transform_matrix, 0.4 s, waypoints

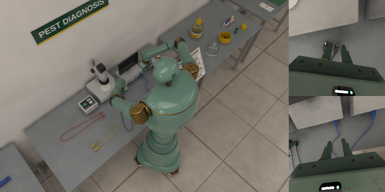R 485 -233 171, 10 0 -99, 1 -100 0, 31. L 494 49 44, 9 -4 -100, -40 -91 0, 28. Base. Camera -465 669 1854, 38 -36 -85, -68 -73 0
right matrix: 0.995 0.005 0.104 0.485 0.006 -1.000 0.000 -0.233 0.104 0.001 -0.995 0.171; gripper: 0.031
left matrix: 0.910 -0.404 0.089 0.494 -0.402 -0.915 -0.042 0.049 0.098 0.003 -0.995 0.044; gripper: 0.028
base: 0.000 0.000 0.000

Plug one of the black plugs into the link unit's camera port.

right matrix: 0.994 0.006 0.111 0.485 0.005 -1.000 0.004 -0.232 0.111 -0.003 -0.994 0.172
left matrix: 0.912 -0.400 0.092 0.497 -0.398 -0.917 -0.041 0.047 0.100 0.000 -0.995 0.020; gripper: 0.000
base: 0.000 0.001 0.000
